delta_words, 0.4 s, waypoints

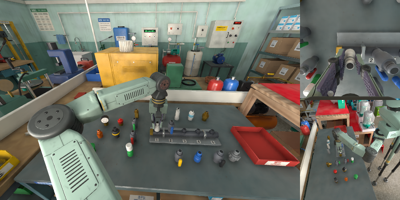R 40 428 427, 0 100 0, 100 0 -6, 23. Base. Camera 516, 0 54 84, 100 0 0

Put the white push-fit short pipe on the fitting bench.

R up 7 tipaway 0 close 9 B500500501
